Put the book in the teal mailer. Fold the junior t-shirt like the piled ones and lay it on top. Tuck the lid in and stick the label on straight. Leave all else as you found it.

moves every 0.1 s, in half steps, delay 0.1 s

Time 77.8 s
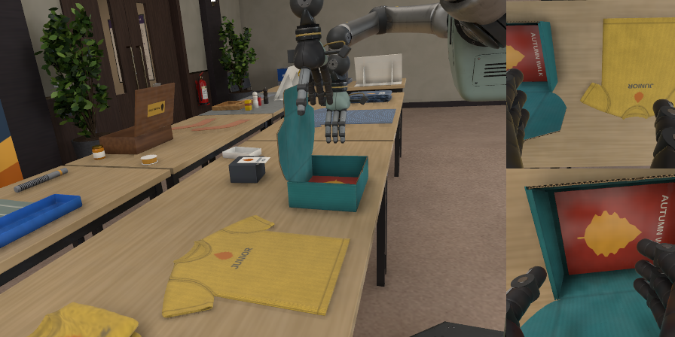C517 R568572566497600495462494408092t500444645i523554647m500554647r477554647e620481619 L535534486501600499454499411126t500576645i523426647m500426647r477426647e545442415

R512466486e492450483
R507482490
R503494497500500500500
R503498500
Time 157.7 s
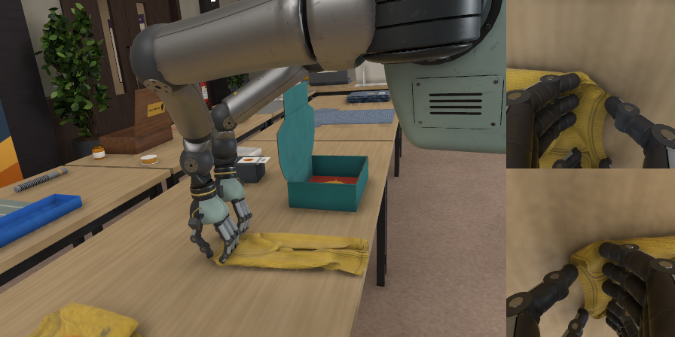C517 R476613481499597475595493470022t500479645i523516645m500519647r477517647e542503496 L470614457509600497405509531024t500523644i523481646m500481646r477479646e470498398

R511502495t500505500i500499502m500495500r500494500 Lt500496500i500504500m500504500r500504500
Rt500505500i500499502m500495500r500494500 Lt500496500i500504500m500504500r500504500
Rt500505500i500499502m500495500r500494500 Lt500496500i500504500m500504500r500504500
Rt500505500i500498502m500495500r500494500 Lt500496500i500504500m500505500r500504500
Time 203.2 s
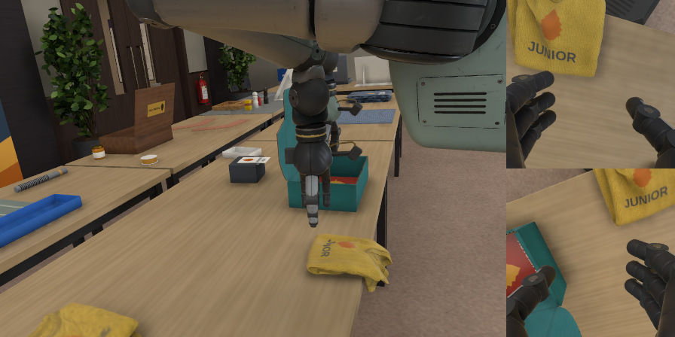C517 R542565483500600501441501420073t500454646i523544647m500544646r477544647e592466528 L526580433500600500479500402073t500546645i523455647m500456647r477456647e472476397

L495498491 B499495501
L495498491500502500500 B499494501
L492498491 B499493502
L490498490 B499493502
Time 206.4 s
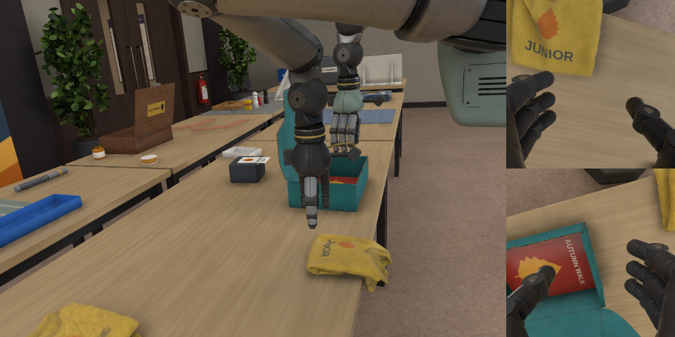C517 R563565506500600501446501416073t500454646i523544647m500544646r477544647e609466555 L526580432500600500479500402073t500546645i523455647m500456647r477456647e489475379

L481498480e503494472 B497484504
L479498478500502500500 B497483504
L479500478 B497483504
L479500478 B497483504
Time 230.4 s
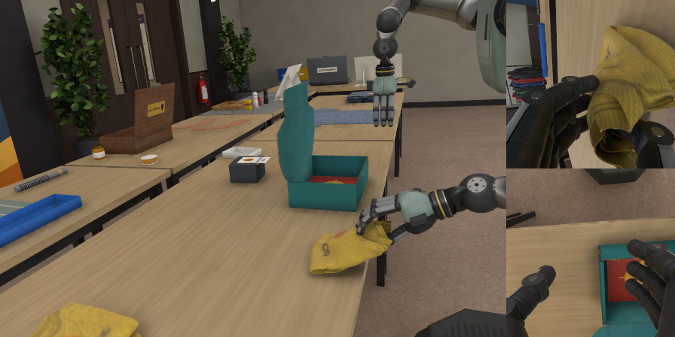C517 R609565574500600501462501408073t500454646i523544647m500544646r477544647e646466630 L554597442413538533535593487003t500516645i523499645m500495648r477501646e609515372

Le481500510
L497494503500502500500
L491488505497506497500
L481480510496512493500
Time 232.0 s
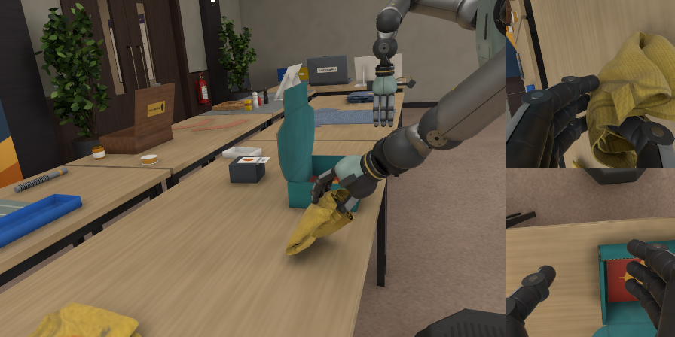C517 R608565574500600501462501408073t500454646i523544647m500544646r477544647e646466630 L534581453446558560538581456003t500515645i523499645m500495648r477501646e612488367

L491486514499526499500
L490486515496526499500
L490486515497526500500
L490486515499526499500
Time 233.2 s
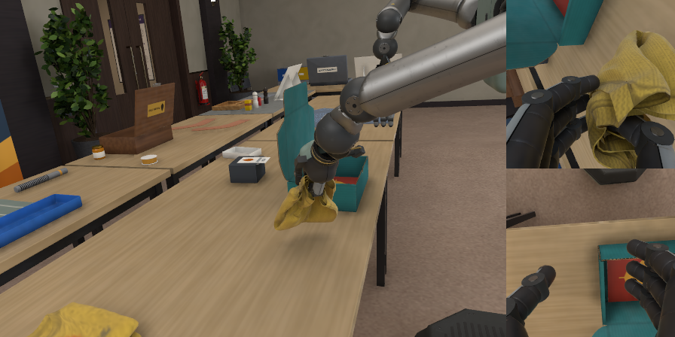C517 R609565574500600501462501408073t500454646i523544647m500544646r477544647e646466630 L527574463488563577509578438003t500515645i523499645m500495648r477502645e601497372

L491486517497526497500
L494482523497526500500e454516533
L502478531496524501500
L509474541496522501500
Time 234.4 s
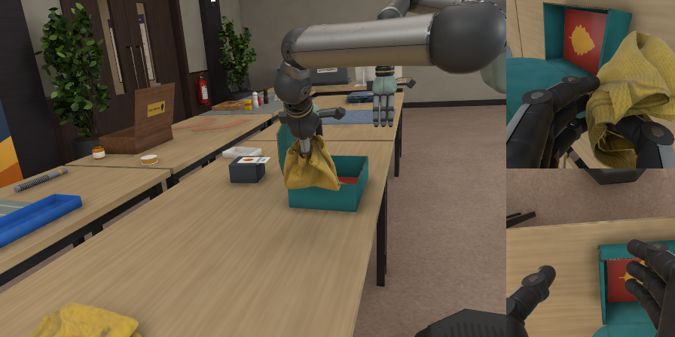C517 R608565574500600501462501408073t500454646i523544647m500544646r477544647e646466630 L534557489523570568477572434003t500515645i523499645m500495648r477502645e577501392

L527478557496510501500
L530490563496506501500
L528496564496502501500
L526500564496500501500
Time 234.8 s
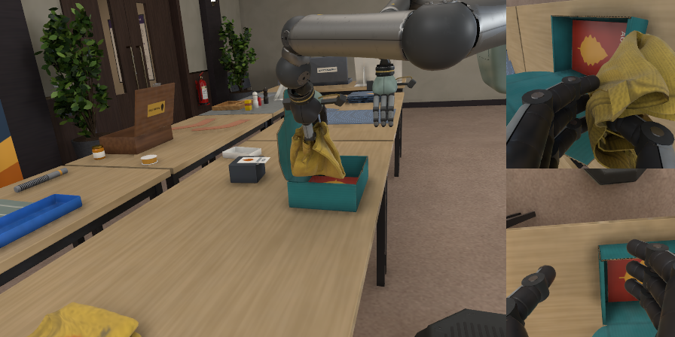C517 R609565574500600501462501408073t500454646i523544647m500544646r477544647e646466630 L539553502527572564472569433003t500515645i523499645m500495648r477502645e571500399

L523498564496500501500
L524498563496500504500
L526496561496500504500
L527498560496500501500
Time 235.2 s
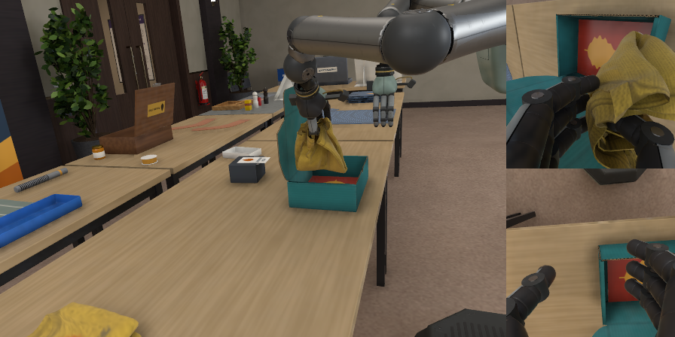C517 R609565574500600501462501408073t500454646i523544647m500544646r477544647e646466630 L544554517526575561471566431003t500515645i523499645m500495648r477502645e565502410

L529500561496500501500
L530500563496498504500
L530498563496498504500e478494552
L530498563496500501500e481492555
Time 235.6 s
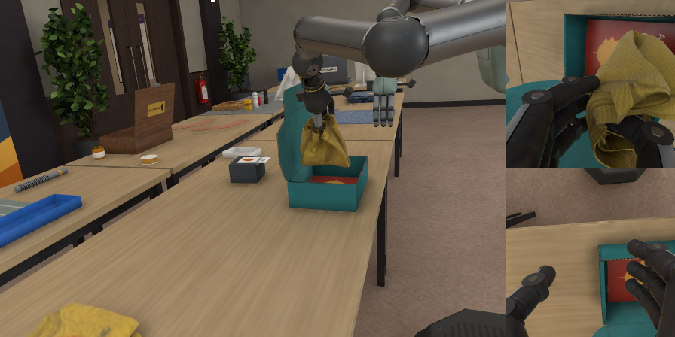C517 R609565574500600501462501408073t500454646i523544647m500544646r477544647e646466630 L550554529524577559470563429003t500515645i523499645m500495648r477502645e562503417

L530498563496500501500e480500563
L529500561497500503500e485504559
L527502557497500503500
L526502556496500501500
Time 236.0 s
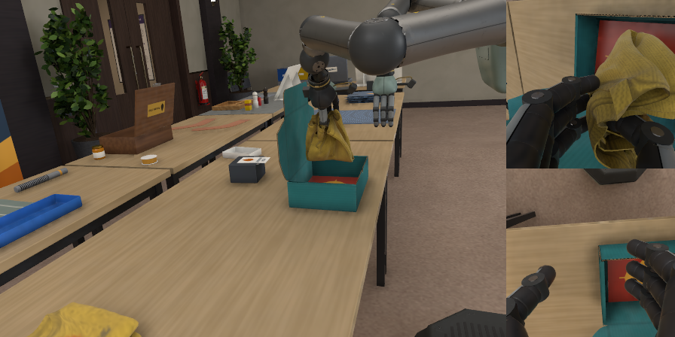C517 R609566574500600501462501408073t500454646i523544647m500544646r477544647e646466630 L556554543524579556469561427003t500515645i523499645m500495648r477502645e558502429

L527498557494500503500
L526496556
L520496544497500503500
L511498528
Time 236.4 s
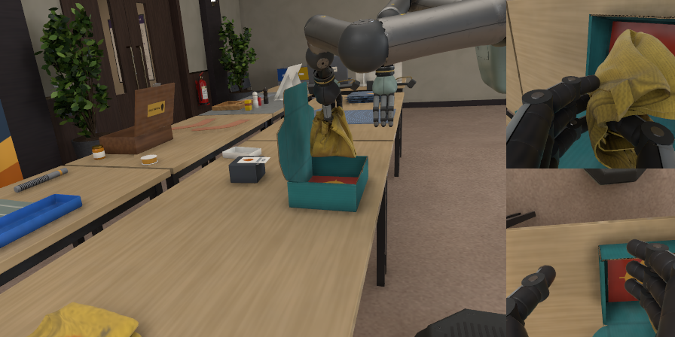C517 R609565574500600501462501408073t500454646i523544647m500544646r477544647e646466630 L561554555523581553469558425003t500515645i523499645m500495648r477502645e556502442

L505498511
hold
hold
hold
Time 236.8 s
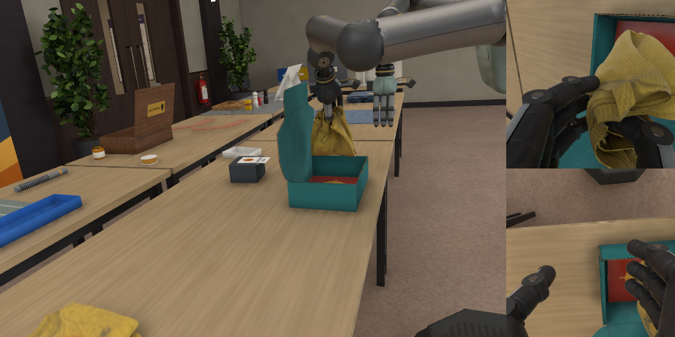C517 R609565574500600501462501408073t500454646i523544647m500544646r477544647e646466630 L561554558522582553468557424003t500515645i523499645m500495648r477502645e556501447

hold
hold
hold
L503506503
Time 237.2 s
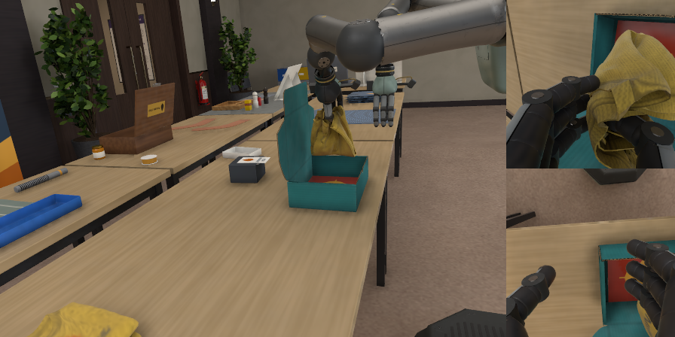C517 R609565574500600501462501408073t500454646i523544647m500544646r477544647e646466630 L561554558522582553468557425003t500515645i523499645m500495648r477502645e556502446

L503514509
L504522513
L504526516
L507526519
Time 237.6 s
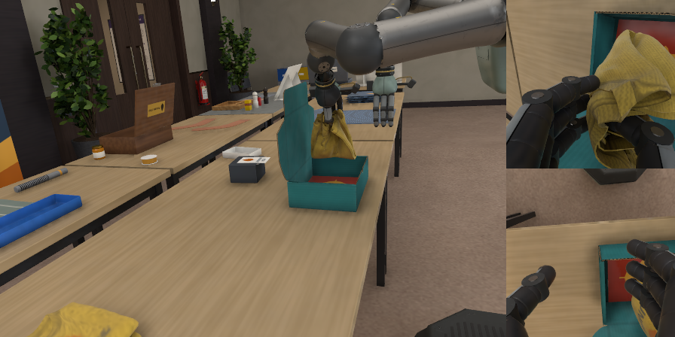C517 R609565574500600501462501408073t500454646i523544647m500544646r477544647e646466630 L562558560522582553468557424003t500515645i523499645m500495648r477502645e556503448

L507526521
L508528520
L507530519
L507528519
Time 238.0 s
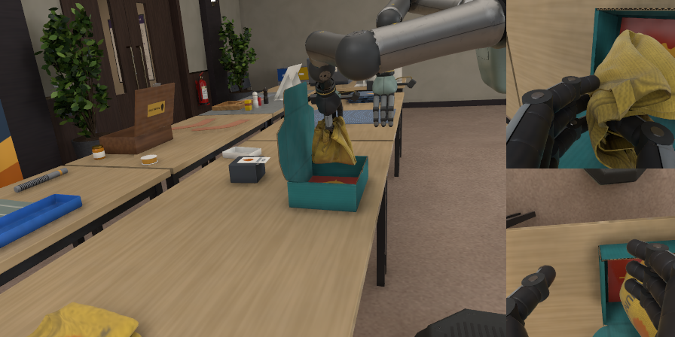C517 R609565574500600501462501408073t500454646i523544647m500544646r477544647e646466630 L563565565522582553468557424003t500515645i523499645m500495648r477502645e557506453

L507528519
L505530514
L503530511
L503532506
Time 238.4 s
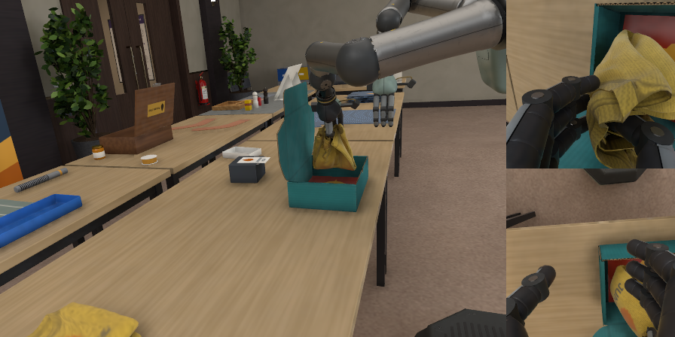C517 R609565574500600501462501408073t500454646i523544647m500544646r477544647e646466630 L564572569522582553468557424003t500515645i523499645m500495648r477502645e558510457

L501534499
L500534497
L497532497e503510506
L496530487e501508496
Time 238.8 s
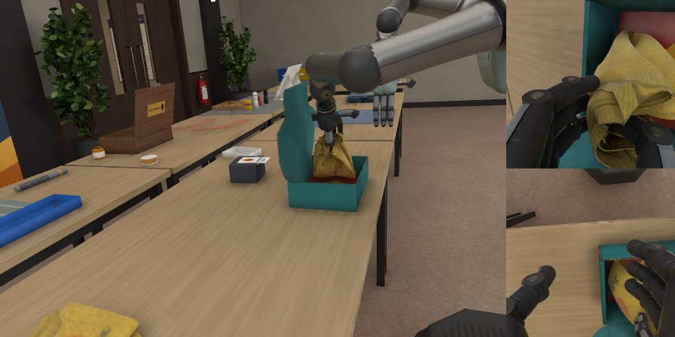C517 R609565574500600501462501408073t500454646i523544647m500544646r477544647e646466630 L563579570522582553468557425003t500515645i523499645m500495648r477502645e559514458

L492526477
L491526470
L489526472
L491526473
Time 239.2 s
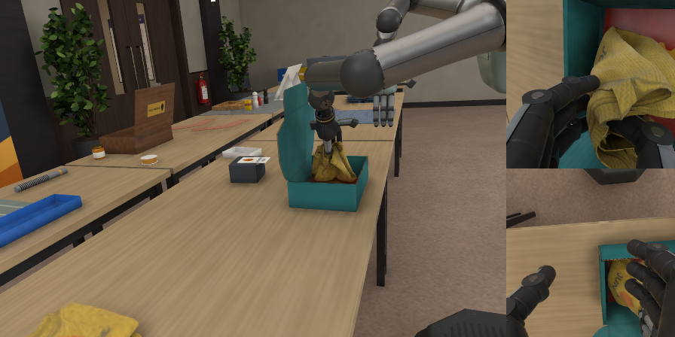C517 R609565574500600501462501408073t500454646i523544647m500544646r477544647e646466630 L561586565522582553468557425003t500515645i523500645m500495648r477502645e559516455

L491524473501500499500
L492524474504500499500
L492524474506500497500
L492524474509500497500
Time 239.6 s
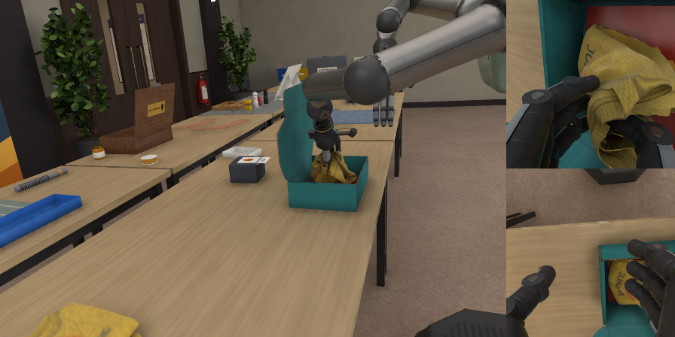C517 R609565574500600501462501408073t500454646i523544647m500544646r477544647e646466630 L559591560523581555469559426003t500515645i523500645m500495648r477502645e560519449

L492524474509500497500
L493520479506500497500
L493514484504500499500
L499506490
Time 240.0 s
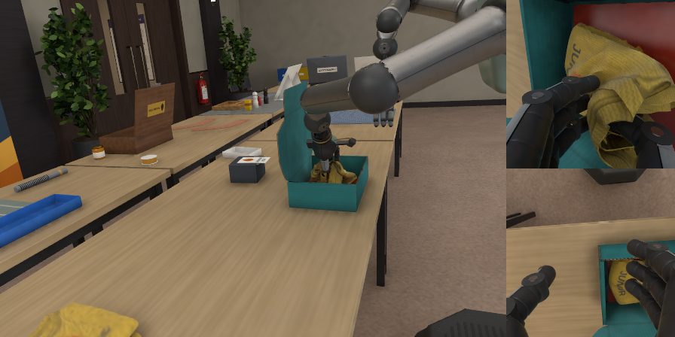C517 R609565574500600501462501408073t500454646i523544647m500544646r477544647e646466630 L557596555525577559470564429003t500515645i523500645m500495648r477502645e562523443

hold
L501498499
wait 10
Lt500491497i500497500m500499499r500497500
Lt500488495m500502499
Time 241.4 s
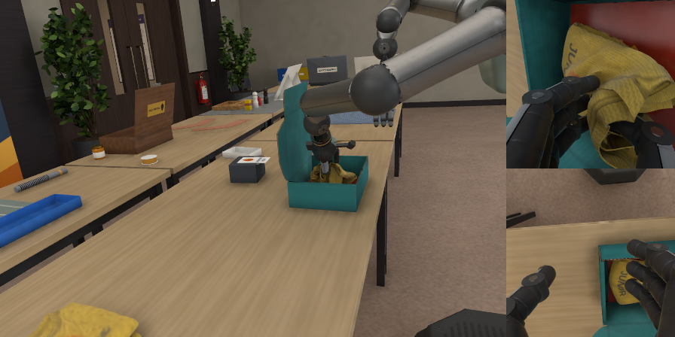C517 R609565574500600501462501408073t500454646i523544647m500544646r477544647e646466630 L557597555525577559470564429003t500515645i523499645m500495648r477502645e562523442

Li500497500m500503498r500497500
Lt500488495i500497500m500505498r500497500
Li500497500r500497500
Lt500489495i500497500r500497500
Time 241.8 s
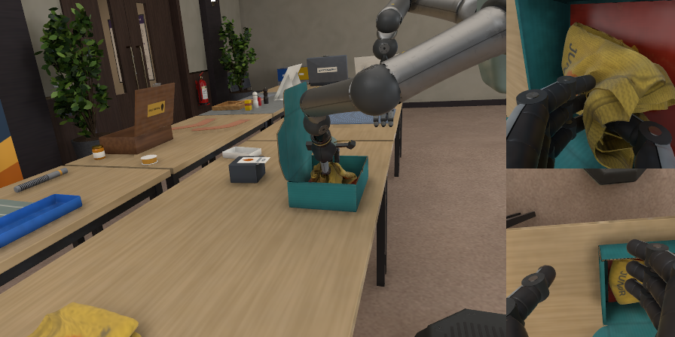C517 R609565574500600501462501408073t500454646i523544647m500544646r477544647e646466630 L557597555525577559470564429003t500512644i523495645m500491648r477496646e562523442

Lt500489495i500497500r500497500
Li500497500r500497500
Lt500489495i500497500r500497500
Li500496500r500497500
Lt500489495i500496501m500507498r500497500
Li500496501r500497500
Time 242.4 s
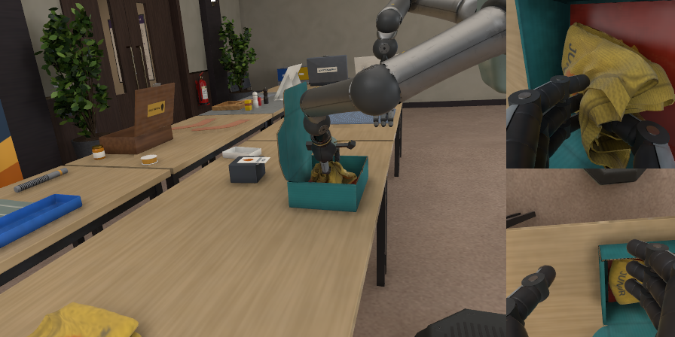C517 R609565574500600501462501408073t500454646i523544647m500544646r477544647e646466630 L557597555525577559470564429002t500509644i523489645m500489649r477490646e562523442

Lt500489495i500495501m500507498r500497500
Lm500507498r500497500
Lt500489495i500496501r500497500
Lt500490495i500496500m500507498r500497500
Li500496500m500507498r500496500
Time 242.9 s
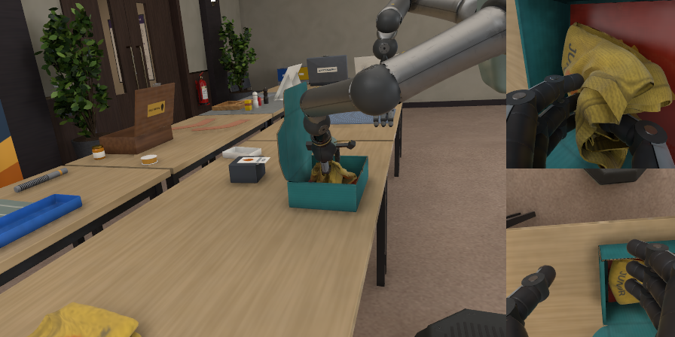C517 R609565574500600501462501408073t500454646i523544647m500544646r477544647e646466630 L557597555525577559470564429002t500506643i523483646m500486650r477486646e562523442

Li500496500m500507498r500496500
Li500495501m500507498r500496500
Li500495500r500496500
Li500495500m500507498r500495500
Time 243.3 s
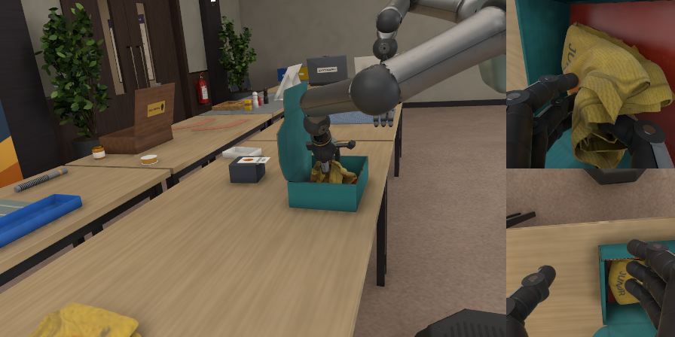C517 R609565574500600501462501408073t500454646i523544647m500544646r477544647e646466630 L557597555525577559470564429001t500504642i523478647m500485650r477481646e562523442

Li500496500r500495500
Li500495500r500495500
Li500495500m500507498r500495501
Li500495500r500494500
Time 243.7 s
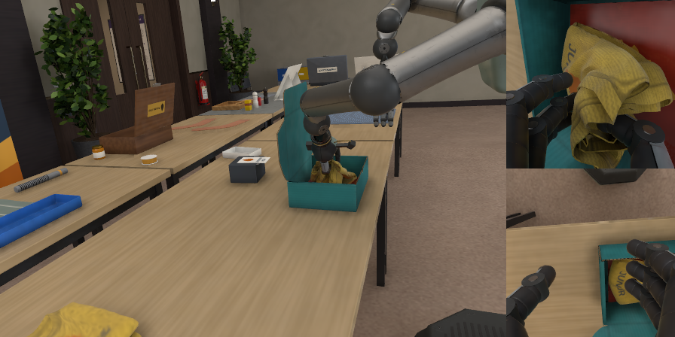C517 R609565574500600501462501408073t500454646i523544647m500544646r477544647e646466630 L557597555525577559470564429001t500503642i523473647m500484650r477475646e562523442

Li500495500r500495500
Li500495500r500495500
Li500495500r500495500
Li500495500r500495500
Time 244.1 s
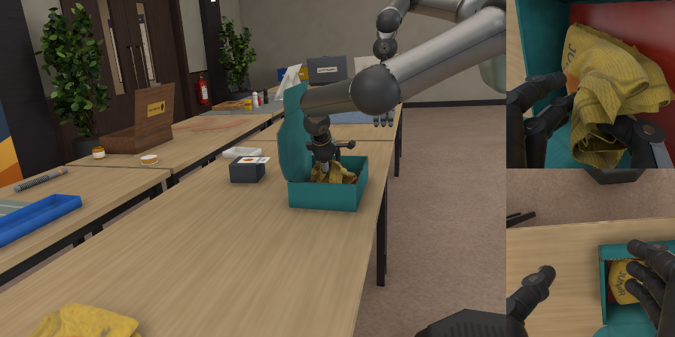C517 R609565574500600501462501408073t500454646i523544647m500544646r477544647e646466630 L557597555525577559470564429001t500503642i523467647m500484650r477469647e562523442

Lr500495500
Lr500495500
hold
hold
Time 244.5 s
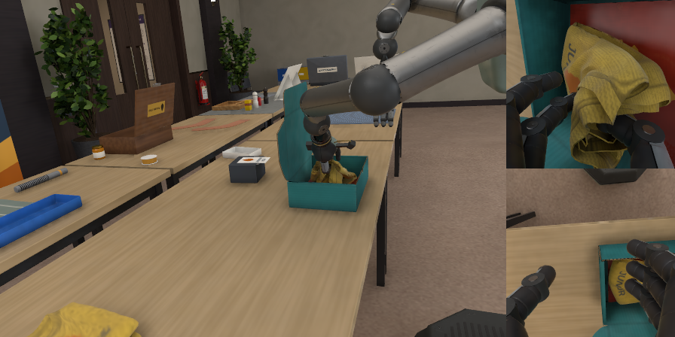C517 R609565574500600501462501408073t500454646i523544647m500544646r477544647e646466630 L557597555525577559470564429001t500503642i523463647m500484650r477463647e562523442

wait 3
L501500496
L500502492
L499504490497500500500
L497508489496500501500
L496508487496500501500
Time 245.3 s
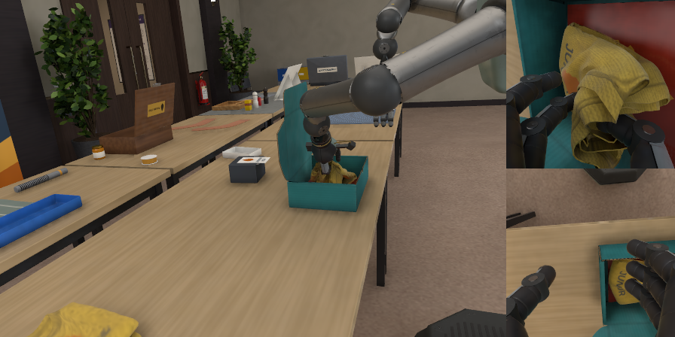C517 R609565574500600501462501408073t500454646i523544647m500544646r477544647e646466630 L556598553525577558470564429001t500503641i523463647m500484650r477463647e562523442

L496508484496500501500
L496506484497500503500
L497508486497500503500
L499508487496500501500m500507498
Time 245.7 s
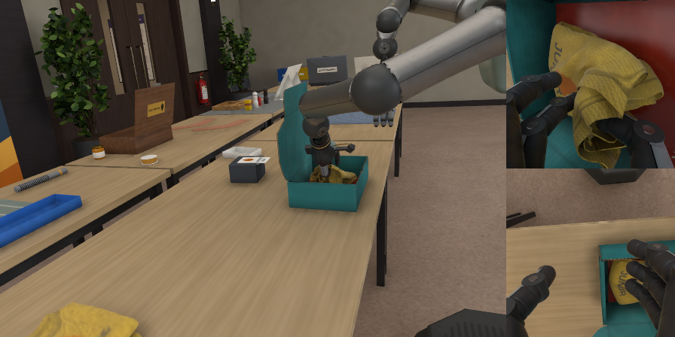C517 R609565574500600501462501408073t500454646i523544647m500544646r477544647e646466630 L555600551524579556469561427001t500503641i523463647m500484650r477463647e562523441

L497510489496500501500
L497508489497500503500
L499508487496500501500
L499508487496500501500
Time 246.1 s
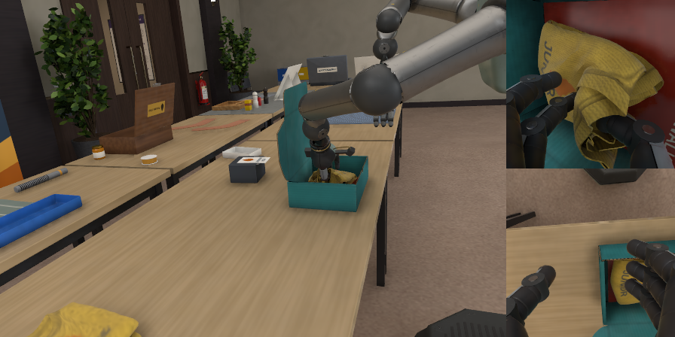C517 R609565574500600501462501408073t500454646i523544647m500544646r477544647e646466630 L554602548523581554469559425001t500503641i523463647m500484650r477463647e562523440

L497510489496500501500
L496512487496500501500
L496512487497500503500
L497508489497500503500
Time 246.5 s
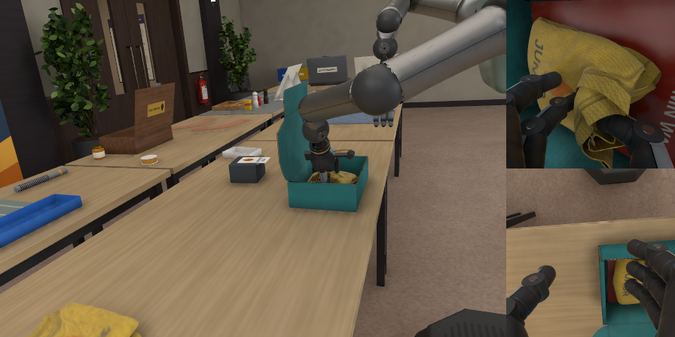C517 R609565574500600501462501408073t500454646i523544647m500544646r477544647e646466630 L553605546522583552468556424001t500503641i523463647m500484650r477463647e562523441

L500506492
hold
L503500497
hold
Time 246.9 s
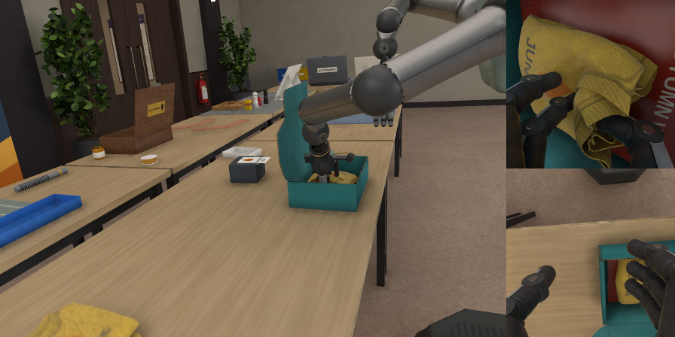C517 R609565574500600501462501408073t500454646i523544647m500544646r477544647e646466630 L553606544521584550468555423001t500503641i523463647m500484650r477463647e562523440

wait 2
L506498497
L510500496
L513500493
L516502490
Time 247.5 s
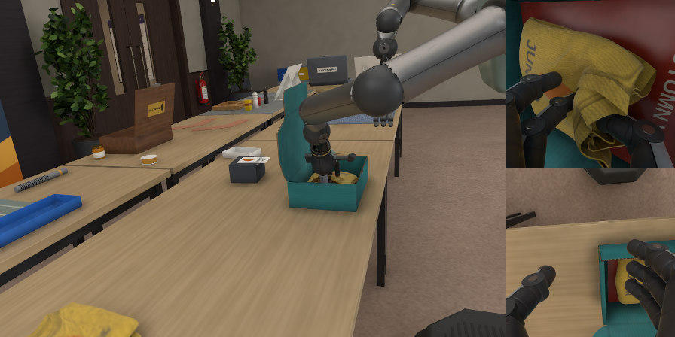C517 R609565574500600501462501408073t500454646i523544647m500544646r477544647e646466630 L554606544521584550468555423001t500503641i523463647m500484650r477463647e562524439

L519502490e499498496
L519502493
L509502497
L500508500
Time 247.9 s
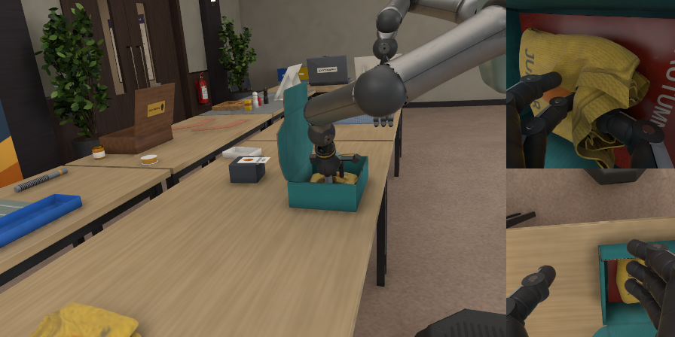C517 R609565574500600501462501408073t500454646i523544647m500544646r477544647e646466630 L557607542521584551468555423001t500503641i523463647m500484650r477463647e563523437

L491510503
L487510504
L486506505
L484502507
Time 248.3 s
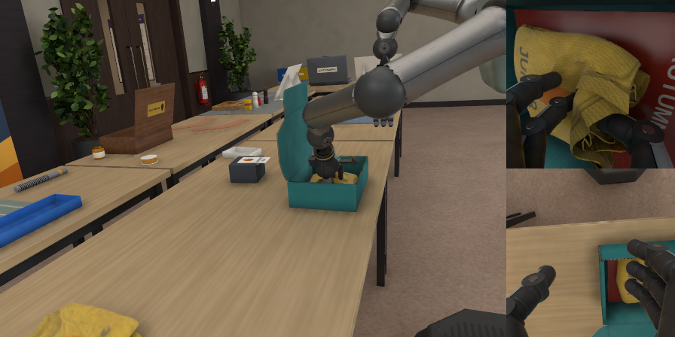C517 R609565574500600501462501408073t500454646i523544647m500544646r477544647e646466630 L555609543521584550468555423001t500502641i523463647m500484650r477463647e563524439

L481500507m500507498
L483498508
L484498507
L486498505
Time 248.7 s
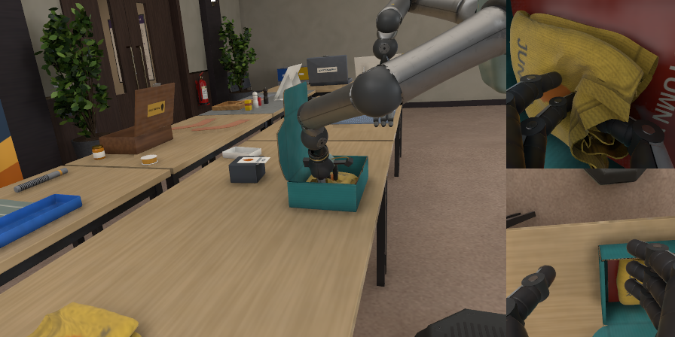C517 R609565574500600501462501408073t500454646i523544647m500544646r477544647e646466630 L551610545521584550468555423001t500502641i523463647m500483651r477462647e562524443

L497498500
L510498493
L516498493
L513498496
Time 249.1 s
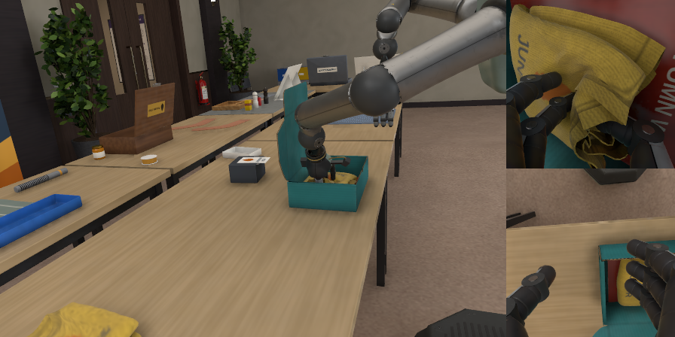C517 R609565574500600501462501408073t500454646i523544647m500544646r477544647e646466630 L550610545521584550468555423001t500502641i523463647m500483651r477462647e562524443

L507498496
hold
hold
hold
